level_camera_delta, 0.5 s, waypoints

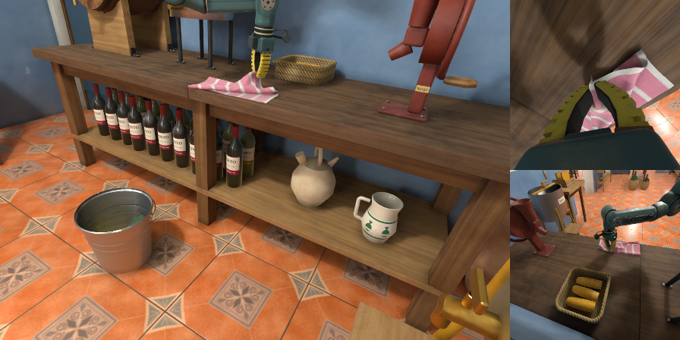R 29 230 1044, -4 100 7, 46 8 -88, 2. Base. Camera 980, 3 51 86, 100 -7 0

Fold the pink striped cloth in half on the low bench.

R500494494502503501503 B500500500
